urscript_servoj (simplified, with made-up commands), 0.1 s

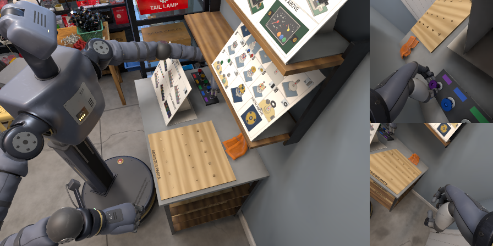R joints 36 77 -19 122 92 -74 -2, 442 -300 352, 0 0 -100, 76 65 0, 11, tips 17 28 107, 17 66 108, 6 43 74, -10 40 66, -21 39 60. L joints 53 53 -56 29 107 -77 -102, 516 558 68, -6 12 -99, -41 90 14, 20, tips 14 -30 124, 24 -65 125, 6 -65 125, -10 -43 56, -22 -42 51. Torso joints 789. Base. Camera 661 -401 1082, -19 55 -81, 95 31 -1
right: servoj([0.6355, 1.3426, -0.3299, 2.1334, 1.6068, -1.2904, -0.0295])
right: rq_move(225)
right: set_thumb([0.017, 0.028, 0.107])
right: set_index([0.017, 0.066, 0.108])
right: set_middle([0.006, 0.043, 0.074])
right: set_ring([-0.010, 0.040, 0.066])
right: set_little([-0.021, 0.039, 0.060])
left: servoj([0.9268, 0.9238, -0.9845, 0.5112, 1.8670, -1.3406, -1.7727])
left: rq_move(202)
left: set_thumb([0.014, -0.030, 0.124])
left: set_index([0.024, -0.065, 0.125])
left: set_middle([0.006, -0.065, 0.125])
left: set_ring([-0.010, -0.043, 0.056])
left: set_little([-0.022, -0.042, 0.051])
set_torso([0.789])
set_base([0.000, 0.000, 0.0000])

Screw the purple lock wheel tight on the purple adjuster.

right: servoj([0.6343, 1.3448, -0.3287, 2.1363, 1.6073, -1.2890, -0.0277])
right: rq_move(224)
right: set_middle([0.006, 0.043, 0.073])
right: set_little([-0.021, 0.039, 0.059])
left: servoj([0.8524, 1.0068, -0.9739, 0.6780, 1.9039, -1.2055, -1.5389])
left: rq_move(197)
left: set_thumb([0.014, -0.028, 0.124])
left: set_index([0.024, -0.067, 0.125])
left: set_middle([0.006, -0.067, 0.125])
left: set_ring([-0.010, -0.044, 0.056])
left: set_little([-0.021, -0.041, 0.051])
set_base([0.000, 0.000, 0.0002])
